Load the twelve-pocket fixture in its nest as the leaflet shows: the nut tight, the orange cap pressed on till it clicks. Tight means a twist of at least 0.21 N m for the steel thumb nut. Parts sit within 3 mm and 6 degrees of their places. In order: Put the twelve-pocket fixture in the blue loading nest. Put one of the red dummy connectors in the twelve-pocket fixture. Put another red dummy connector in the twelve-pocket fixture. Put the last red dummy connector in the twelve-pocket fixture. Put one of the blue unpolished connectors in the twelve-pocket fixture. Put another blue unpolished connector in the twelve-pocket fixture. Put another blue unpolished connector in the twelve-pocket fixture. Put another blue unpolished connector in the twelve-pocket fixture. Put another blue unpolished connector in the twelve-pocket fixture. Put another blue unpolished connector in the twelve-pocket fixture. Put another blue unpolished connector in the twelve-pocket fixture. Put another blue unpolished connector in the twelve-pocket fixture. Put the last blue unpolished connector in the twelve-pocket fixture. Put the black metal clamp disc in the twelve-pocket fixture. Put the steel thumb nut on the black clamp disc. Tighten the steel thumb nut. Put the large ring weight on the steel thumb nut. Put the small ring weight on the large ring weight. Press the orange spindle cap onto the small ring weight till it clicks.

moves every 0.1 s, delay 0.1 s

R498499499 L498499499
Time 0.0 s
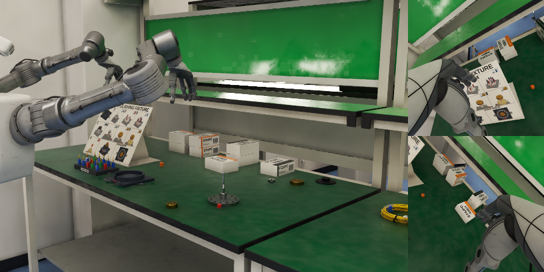C510 R479537684499600498546502589104t509490633i525612635m507613635r489613631e459516576 L401536766500600499452499412103t509510633i525388635m506387635r489387631e306519756

R498497500 L498497499
R499491500e501493502 L499491500e502493500
R499483499e501485502 L499484500e502486500
R498477499e501479502 L498477499e502480500
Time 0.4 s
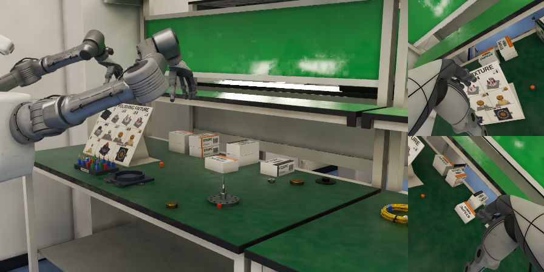C510 R479536684499600498546502589104t509490633i525612635m507613635r489613631e459515577 L401535766500600499452499412103t509510633i525388635m506387635r489387631e306517756

R498473499e502478504 L497473499e502477499
R498471500e502478504 L498472499e502475498
R499475500e502480504 L499476500e502478499
R499478500e501480502 L499478500e502480500
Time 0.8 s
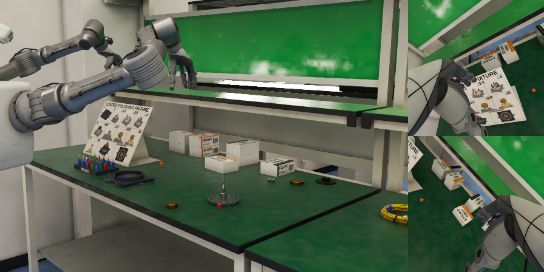C510 R479524684499600498546502589104t509490633i525612635m507613635r489613631e459506577 L401523766500600499452499412103t509510633i525388635m506387635r489387631e306507755

R499478499e501479502 L499478500e502480500
R498477499e501479502 L498477499e502479500
R498477499e501479502 L498477499e502479500
R498476500e501478502 L498477499e501479500
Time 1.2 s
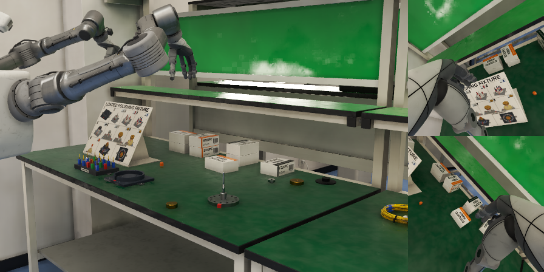C510 R479515684499600498546502589104t509490633i525612635m507613635r489613631e459497577 L401514766500600499452499412103t509510633i525388635m506387635r489387631e306498755

R498479500e501478502 L498479500e501480500
R498484500e500479500 L498484500e501483501
R498491499e500488500 L498491499e501491501
L498497499
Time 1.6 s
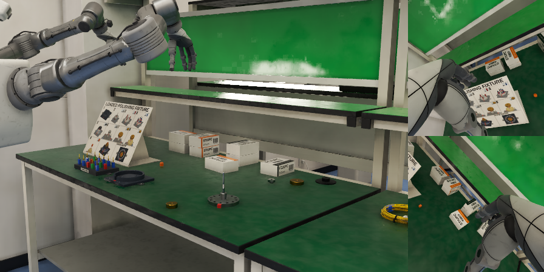C510 R479507684499600498546502589104t509490633i525612635m507613635r489613631e459487577 L401506766500600499452499412103t509510633i525388635m506387635r489387631e306489756

hold
R499498500
hold
hold
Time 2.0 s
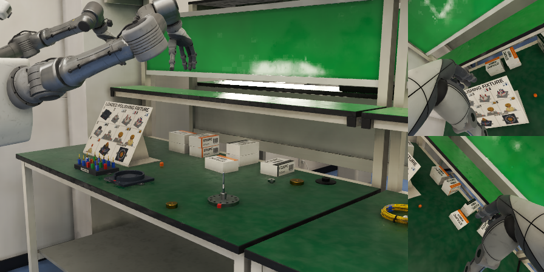C510 R479507684499600498546502589104t509490633i525612635m507613635r489613631e459486576 L401506766500600499452499412103t509510633i525388635m506387635r489387631e306489756

hold
Rr499486501
Rr499458493
Ri501500500r500436464
Rr501451446
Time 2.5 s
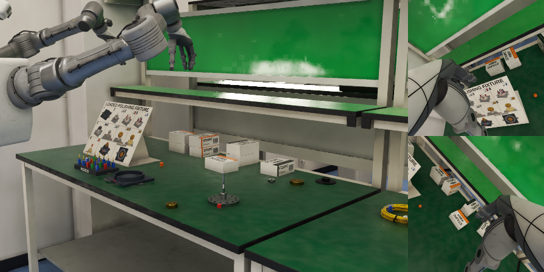C510 R479507684499600498546502589104t509490633i525612635m507613635r488580628e459486576 L401506766500600499452499412103t509510633i525388635m506387635r489387631e306489756

Rr502477455
hold
Rr501499493
Rt500503501i500499500m500499500r500500495
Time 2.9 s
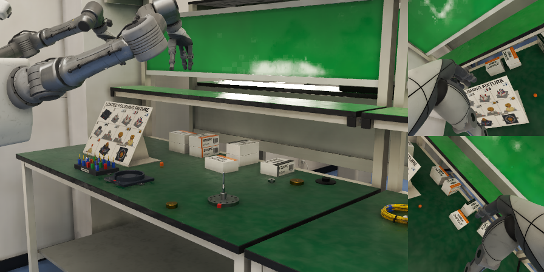C510 R479507684499600498546502589104t509490633i526612635m507613635r489543576e459486576 L401506766500600499452499412103t509510633i525388635m506387635r489387631e306489756

R501505496500497500500t501506501i500495501m500496500
R505513492500493500500t501509500i500492500m500493500
R509522487501487501500t502510500i500491500m500490500
R513529483501483501500t502509500i500491500m500489500
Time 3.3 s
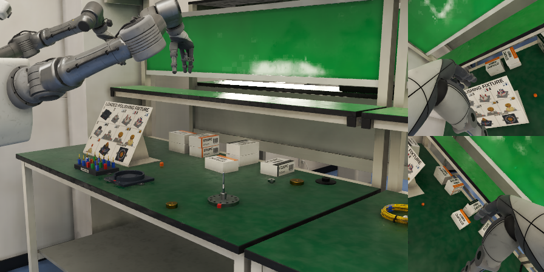C510 R480511682499600498539502592091t510498634i526605636m507607635r489543572e458486574 L401506766500600499452499412103t509510633i525388635m506387635r489387631e306489756

R517537479501481501500t502510500i500491500m500489500
R519543475501481502500t502510500i500490500m500490500
R521545474501481502500t502511500i500489500m500490500
R521544474500481501500t502510500i500489500m500489500
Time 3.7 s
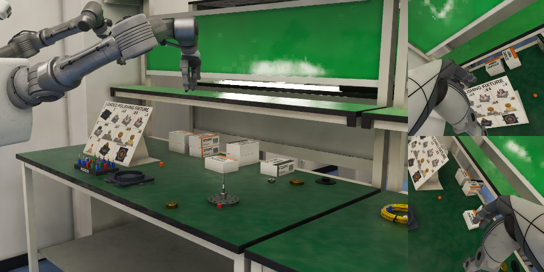C510 R488528673497600499512501599066t512511634i526592636m507593635r489543572e453486566 L401506766500600499452499412103t509510633i525388635m506387635r489387631e306489756

R522544475500480501500t502510500i500489500m500489500
R523545475500480501500t499500500i500499500m500499500
R523546475500481501500t501513498i499493499m500494498r500500498
R522546475499481501500t500499500i500497500m500498500r500500499
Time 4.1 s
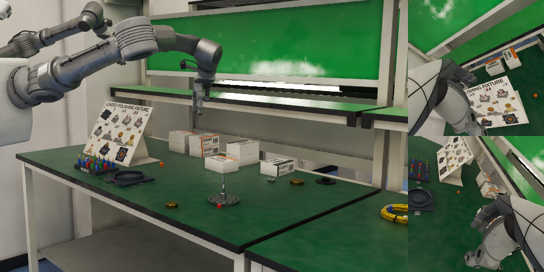C510 R497548663495600499483501599048t513519634i526583636m507584635r489543572e454487567 L401506766500600499452499412103t509510633i525388635m506387635r489387631e306489756

R521546474499480501500t500502500m500496500r500500501
R521545474499480501500t500507499i500496499m500497500r500501500
R522544474499480501500t500499500i500499500m500500501r500500501
R522544475499480501500t500498500i500501500m500500501
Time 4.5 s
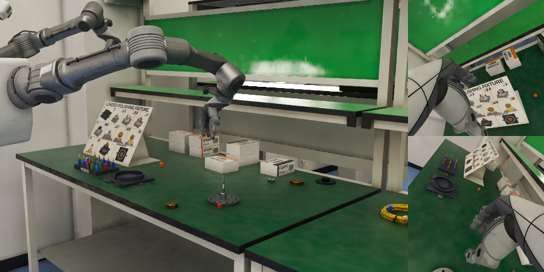C510 R507568652494600497456500590035t515527633i525577635m506579635r489544571e460493574 L401506766500600499452499412103t509510633i525388635m506387635r489387631e306489756

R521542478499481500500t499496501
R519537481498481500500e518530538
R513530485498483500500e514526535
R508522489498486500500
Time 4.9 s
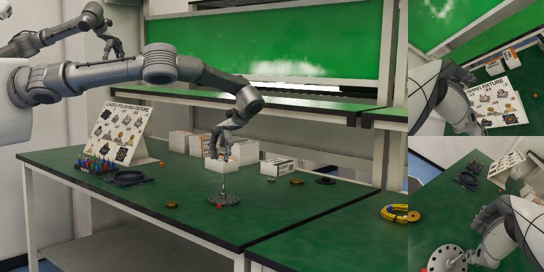C510 R516585643493600494433500574040t514523634i526579635m506579636r489543572e468504587 L401506766500600499452499412103t509510633i525388635m506387635r489387631e306489756

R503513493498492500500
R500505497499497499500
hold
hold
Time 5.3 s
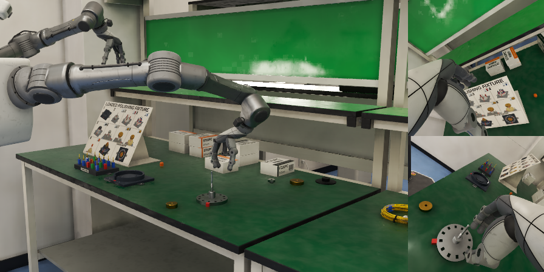C510 R517591640494600492426501567040t514523634i526579635m506579636r489543572e470510594 L401506766500600499452499412103t509510633i525388635m506387635r489387631e306489756

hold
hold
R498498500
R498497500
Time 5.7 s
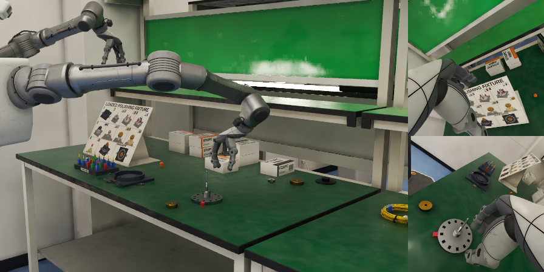C510 R517591640494600492426501567040t514523634i526579635m506579636r489543572e470509594 L401506766500600499452499412103t509510633i525388635m506387635r489387631e306489756

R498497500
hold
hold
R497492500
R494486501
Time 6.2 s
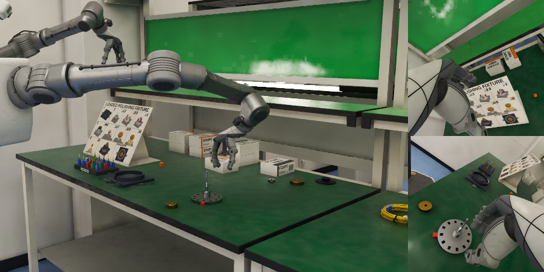C510 R517590640494600492426501567040t514523634i526579635m506579636r489543572e470509594 L401506766500600499452499412103t509510633i525388635m506387635r489387631e306489756

R486487503
R478493506
R474501507
R474506507
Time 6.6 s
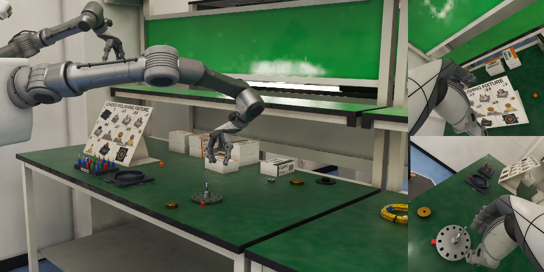C510 R513586641494600492426501567040t514523634i526579635m506579636r489543572e468505589 L401506766500600499452499412103t509510633i525388635m506387635r489387631e306489756

R479508506
R485508504500500501500
R491505502
hold
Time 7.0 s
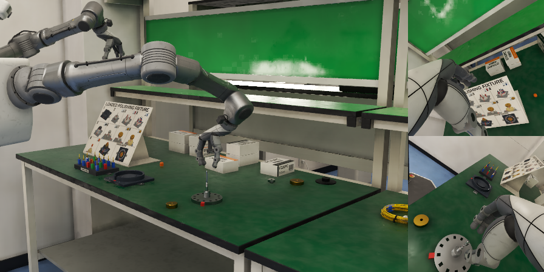C510 R504590645494599492426501567040t514523634i526579635m506579636r489543572e467503585 L401506766500600499452499412103t509510633i525388635m506387635r489387631e306489756

hold
R499498499
hold
hold
R498508500
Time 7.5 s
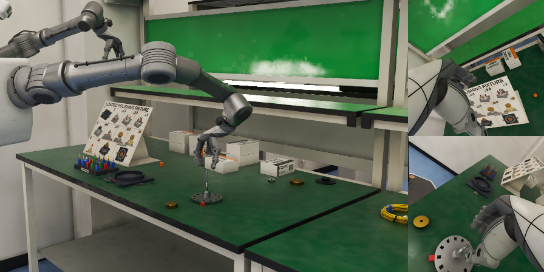C510 R503590645494599492426501567040t514523634i526579635m506579636r489543572e467503585 L401506766500600499452499412103t509510633i525388635m506387635r489387631e306489756

R498518501500500499500
R498528501
R498533500
R499533499e506517516
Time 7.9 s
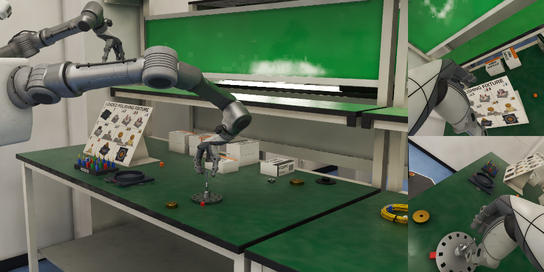C510 R503600645494599492426501567040t514523634i526579635m506579636r489543572e468507587 L401506766500600499452499412103t509510633i525388635m506387635r489387631e306489756

R499529500
R498523500
R498518499
R498512499
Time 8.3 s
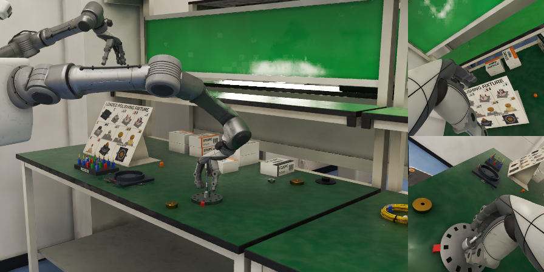C510 R503611645494599492426501567040t514523634i526579635m506579636r489543572e470513592 L401506766500600499452499412103t509510633i525388635m506387635r489387631e306489756

R499507499
hold
hold
hold
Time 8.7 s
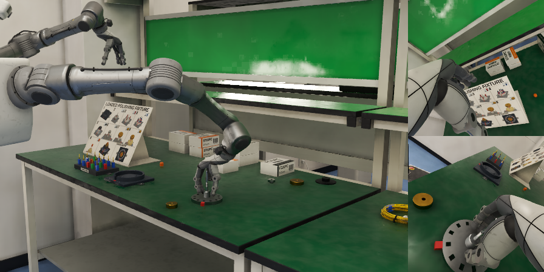C510 R503615645494599492426501567040t514523634i526579635m506579636r489543572e471515593 L401506766500600499452499412103t509510633i525388635m506387635r489387631e306489756

hold
R498499499
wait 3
R499501500
R499503501t500502500i500499500m500497499
Rt501506500i500496500m500494499
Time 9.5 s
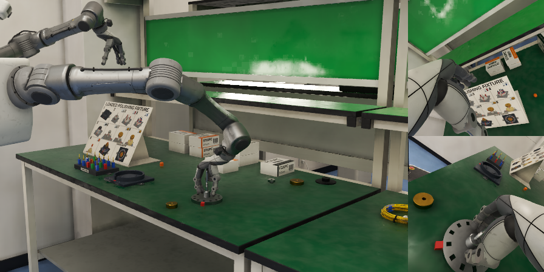C510 R503616645494599492426501567040t514523634i526579635m506579636r489543572e471516593 L401506766500600499452499412103t509510633i525388635m506387635r489387631e306489756

R499500500
Rt501505500i500496500m500496500
Rt501504500i500496500m500496500
Rt501504500i500496500m500496500
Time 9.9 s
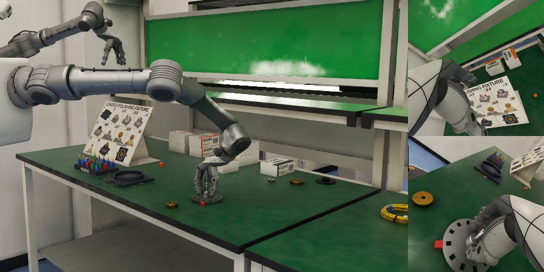C510 R503616645494599492426501567029t515529634i526575635m506573635r489543572e471516594 L401506766500600499452499412103t509510633i525388635m506387635r489387631e306489756

Rt501504500i500496500m500496500
Rt501504500i500495500m500496500
Rt500499500i500495500m500496500
Ri500495500m500496500
